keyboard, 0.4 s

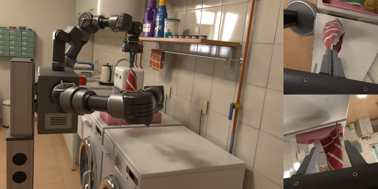R 19 349 1371, -30 50 81, -94 -1 -34, 60. L -49 128 1582, 0 100 0, 94 0 34, 2. Base. Camera 1375, 2 18 98, 100 -8 0

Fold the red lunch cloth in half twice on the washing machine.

R> a1 r1 w1 i1 L> d1 f1 w2 e7 x2
